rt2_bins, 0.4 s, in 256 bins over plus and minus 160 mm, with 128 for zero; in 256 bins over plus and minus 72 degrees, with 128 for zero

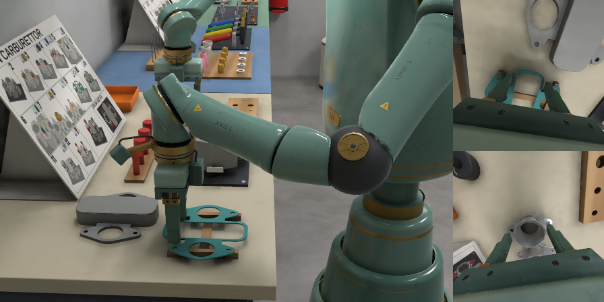R 397 -367 39, 0 0 -100, -96 27 0, 72. L 484 162 25, 0 0 -100, -28 -96 0, 66. Base. Camera 590 1008 529, -20 -89 -40, -98 22 -1

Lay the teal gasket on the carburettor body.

0 128 128 128 128 128 128 88 128 127 124 128 128 128 103 128 128 128
